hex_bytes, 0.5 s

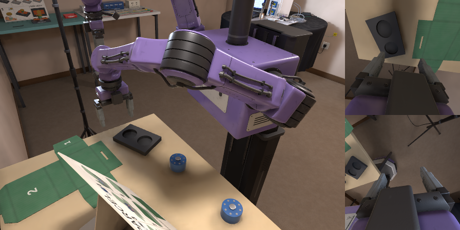R -312 332 981, 0 100 0, -41 0 91, 94. L -193 466 659, 0 100 0, -83 0 -55, 94. Base. Camera 589, 0 57 82, 100 -1 0

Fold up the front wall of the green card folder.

7F88058018008008000007F88028038008008000007FF8009C2
